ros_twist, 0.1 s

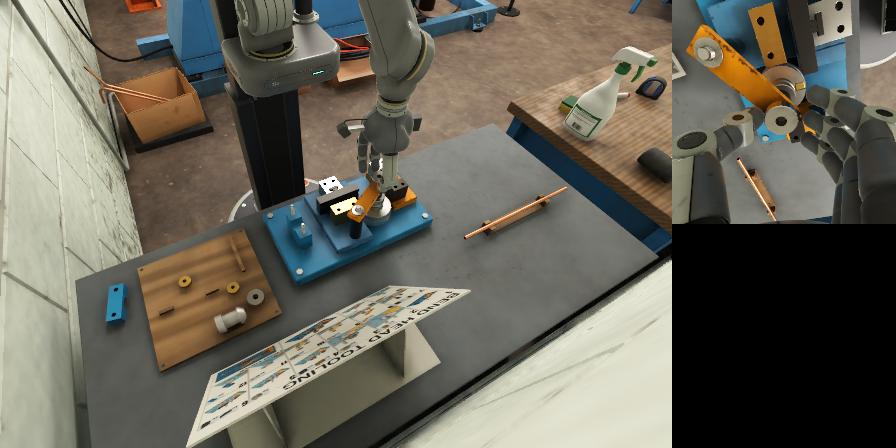R 530 69 169, -1 0 -100, -95 32 1, 43, tips 0 -34 176, 30 32 178, 0 32 179, -30 32 178. Base. Camera 967 -287 729, -51 29 -81, 47 88 2

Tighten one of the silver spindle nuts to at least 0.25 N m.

twist: {linear: {x: 0.000, y: 0.000, z: 0.000}, angular: {x: 0.02, y: -0.04, z: -0.03}}
gripper: {position: 0.039}
thumb: {thumb_x: 0.000, thumb_y: 0.050, thumb_z: 0.003}
index: {index_x: 0.000, index_y: -0.037, index_z: -0.001}
middle: {middle_x: 0.000, middle_y: -0.050, middle_z: -0.005}
ring: {ring_x: 0.000, ring_y: -0.032, ring_z: -0.002}
cmd_vel: {linear: {x: 0.000, y: 0.000}, angular: {z: 0.00}}
